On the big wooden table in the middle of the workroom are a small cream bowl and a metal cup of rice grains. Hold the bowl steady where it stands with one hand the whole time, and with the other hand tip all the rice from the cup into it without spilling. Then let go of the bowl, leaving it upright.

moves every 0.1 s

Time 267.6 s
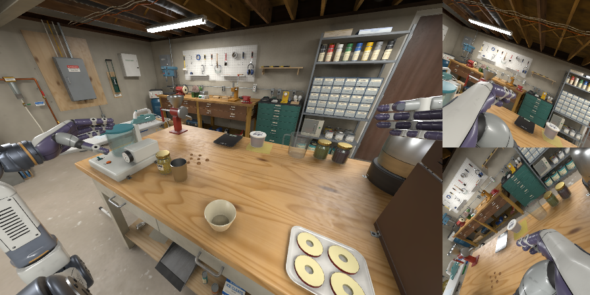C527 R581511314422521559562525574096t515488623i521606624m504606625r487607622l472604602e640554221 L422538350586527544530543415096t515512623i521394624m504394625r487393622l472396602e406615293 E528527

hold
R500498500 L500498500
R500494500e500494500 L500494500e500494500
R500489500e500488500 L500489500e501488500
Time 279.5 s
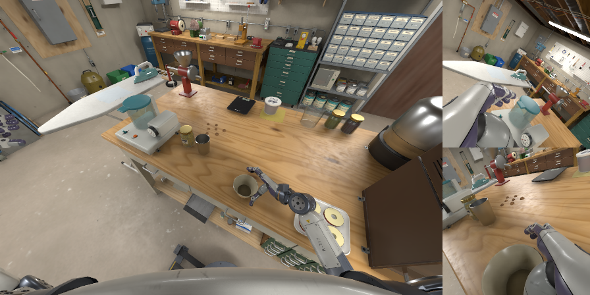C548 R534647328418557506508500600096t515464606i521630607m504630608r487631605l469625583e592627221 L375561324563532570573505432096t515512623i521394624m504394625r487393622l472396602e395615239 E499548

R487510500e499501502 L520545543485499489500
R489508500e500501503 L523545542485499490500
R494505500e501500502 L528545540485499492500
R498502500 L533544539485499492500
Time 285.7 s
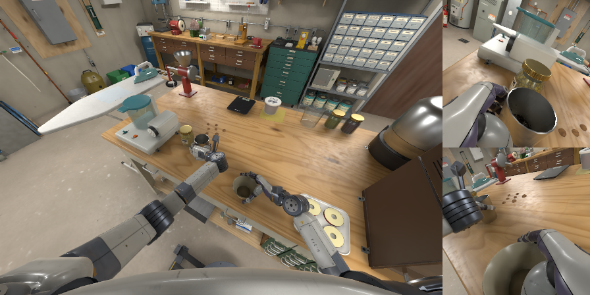C548 R531650328418557507508500600096t516480617i522610622m504608624r488604621l472602604e592627221 L480648391505550586600500494067t515494624i521411625m504413625r487416621l473415609e453619284 E499548

L500497501t501473497i500515500
L500490501
L501482501
L501475501
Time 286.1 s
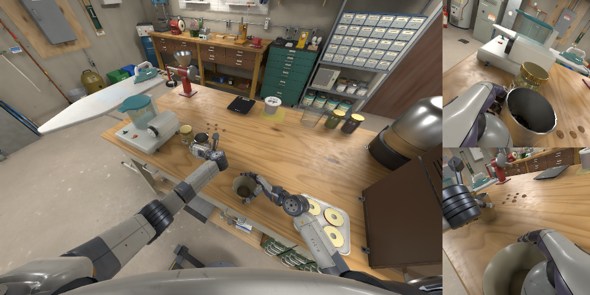C548 R531650328418557507508500600096t516480617i522610622m504608624r488604621l472602604e592627221 L480645392505550586600500494067t515494624i521411625m504413625r487416622l473416609e453618285 E499548

L501477500
L500486500
hold
hold
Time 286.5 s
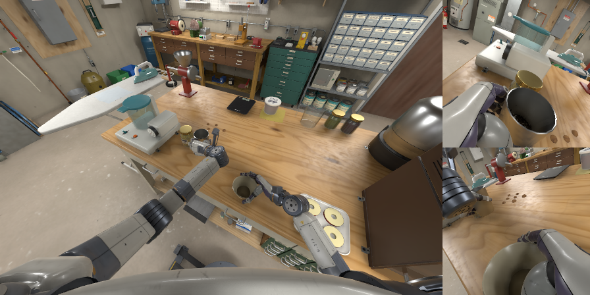C548 R531650328418557507508500600096t516480617i522610622m504608624r488604621l472602604e592627221 L480639392505550586600500494067t515494624i521411625m504413625r487416622l473416609e452618285 E499548

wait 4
L501499500
hold
hold
L500500500
hold
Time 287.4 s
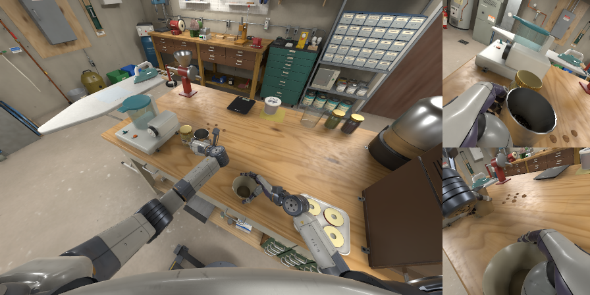C548 R531650328418557507508500600096t516480617i522610622m504608624r488604621l472602604e592627221 L480639392505550586600500494067t515494624i521411625m504413625r487416622l473416609e452618285 E499548

L500499499499500500500
L499498495496503502500
L499496490492507505500t500473497m501508499
L501495481488511508500e479506493
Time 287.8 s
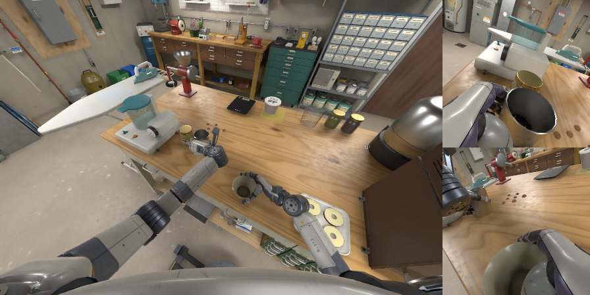C548 R531650328418557507508500600096t516480617i522610622m504608624r488604621l472602604e592627221 L480638389508557582599504488067t515494624i521411625m504413625r487416622l473416609e450619284 E499548

L506494474487515509500e476507490
L511494466487519510500e473508486
L514494462488521511500e473506484
L515497461490522511500e473505485
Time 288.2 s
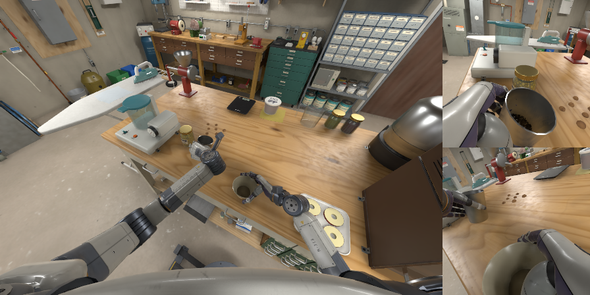C548 R531650328418557507508500600096t516480617i522610622m504608624r488604621l472602604e592627221 L485637375518572567591514461067t515494624i521412626m504413625r487416622l473416609e440622279 E499548

L516498462491523511500e473503487
Rt501500500 L517500461491524512500e473501489
L519499459492525512500e475499491
L520499460494525512500e477498492
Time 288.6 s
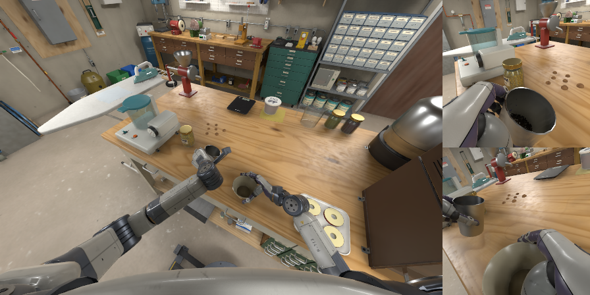C548 R531650328418557507508500600096t517480617i522610622m504608624r488604621l472602604e592627221 L492637358525582551570522431067t515494624i521412626m504413625r487417622l473416609e429622275 E499548

Rt499500500 L521498463496525512500e480497496
L521499468497525513500e484495500
L522500471497525513500e487493503
L523499474498524513500e490492507
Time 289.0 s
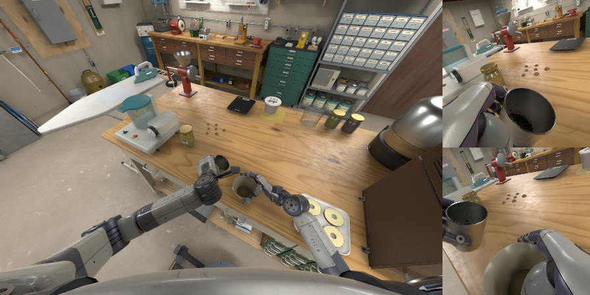C548 R531650328418557507508500600096t516479617i522610622m504608624r488604621l472602604e592627221 L501637344525589539537528412067t515494624i521412626m504413625r487417622l472416609e422620274 E499548

L524498476500524513500e493492510
L524498480501524514500e496492512
L524497484502524514500e498490514
L521496491504523515500e499488517
